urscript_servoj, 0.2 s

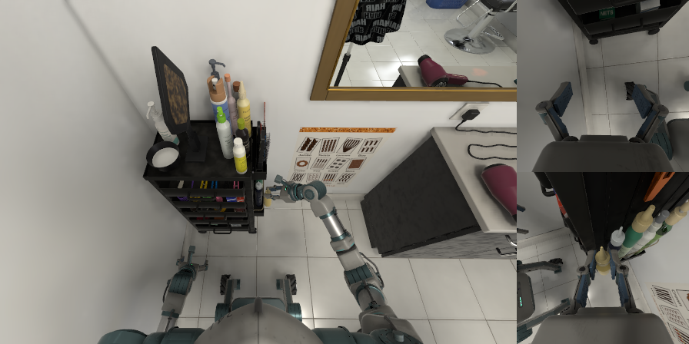R joints 35 19 -26 98 59 -71 -44, 553 -46 653, 27 70 -66, 94 -32 4, 22. L joints -22 14 -3 116 0 -53 2, 308 291 444, 47 8 -88, -15 -98 -16, 96. Torso joints 189. Base. Head 0 60. Camera 187 0 1470, 50 0 -87, 0 -100 0
servoj([0.6032, 0.3378, -0.4490, 1.7076, 1.0294, -1.2337, -0.7649]) # right
rq_move(198) # right
servoj([-0.3879, 0.2412, -0.0454, 2.0172, -0.0071, -0.9290, 0.0295]) # left
rq_move(0) # left
set_torso([0.189])
set_base([0.000, 0.000, 0.0000])
set_head([-0.0013, 1.0463])

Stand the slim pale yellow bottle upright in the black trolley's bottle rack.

servoj([0.6493, 0.3181, -0.4760, 1.6355, 1.0964, -1.2514, -0.8668]) # right
rq_move(213) # right
set_base([0.000, 0.000, -0.0003])
